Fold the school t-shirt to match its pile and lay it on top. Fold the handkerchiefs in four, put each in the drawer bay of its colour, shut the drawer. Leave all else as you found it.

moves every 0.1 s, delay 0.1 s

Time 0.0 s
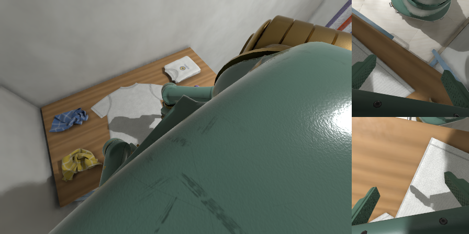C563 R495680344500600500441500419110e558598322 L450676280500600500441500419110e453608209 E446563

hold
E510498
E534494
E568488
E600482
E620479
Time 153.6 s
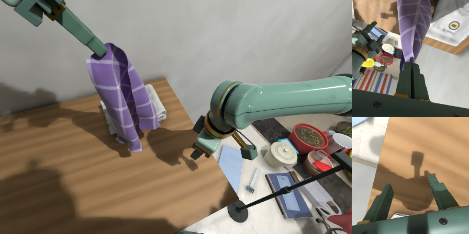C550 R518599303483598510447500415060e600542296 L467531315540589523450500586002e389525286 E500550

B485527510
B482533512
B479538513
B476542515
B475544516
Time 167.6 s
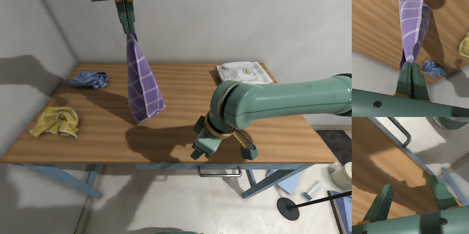C550 R518599303483598511447500415060e600542296 L472532345485592536408500461002e418498292 E500550

L503499508500486500500
L503500508500487499500
L503500508500488499500
L503500507500488500500
L503500506500488500500
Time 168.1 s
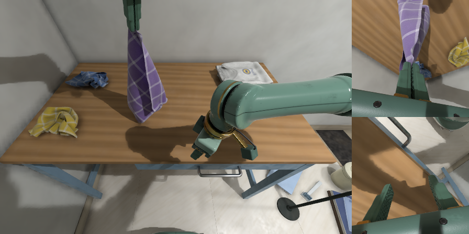C550 R518599303483598511447500415060e600542296 L474532349477592531420501440002e427495293 E500550

L503500506500489500500
L503500506500490500500
L502500505500490500500
L502500504500491500500
L502500504500492500500
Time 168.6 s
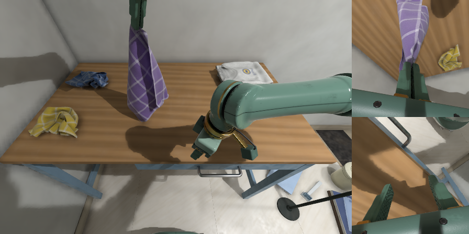C550 R518599303483598511447500415060e600542296 L475533352472593525434500425002e436494293 E500550

L502501504500492500500
L502501504500493500500
L502500503500494500500
L501499503500495500500
L501499502500495500500
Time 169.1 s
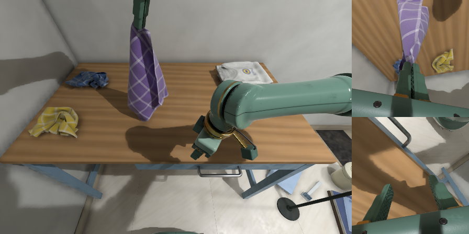C550 R518599303483598511447500415060e600542296 L476533355469593521444500417002e442495294 E500550

L501500501
hold
hold
hold
hold
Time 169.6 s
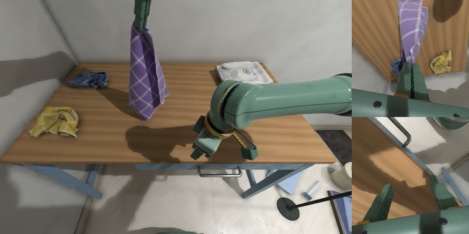C550 R518599303483598511447500415060e600542296 L477533355468593520447500415002e445495294 E500550

hold
L499500499
hold
hold
L500499499
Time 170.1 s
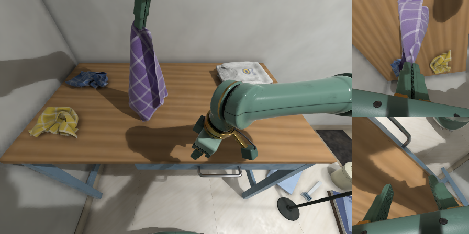C550 R518599303483598511447500415060e600542296 L476533355468593520447500415002e444495294 E500550

hold
hold
hold
hold
hold
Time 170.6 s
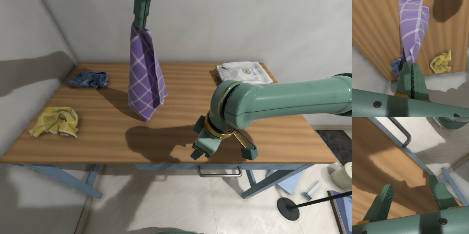C550 R518599303483598511447500415060e600542296 L476533355468593520447500415002e444495294 E500550

hold
hold
hold
hold
hold
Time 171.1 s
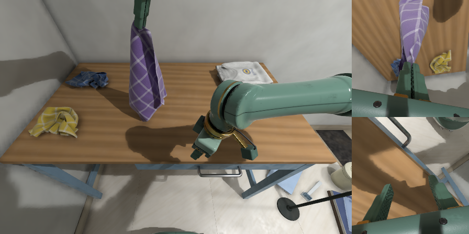C550 R518599303483598511447500415060e600542296 L476533355468593520447500415002e444495294 E500550

hold
hold
hold
hold
hold
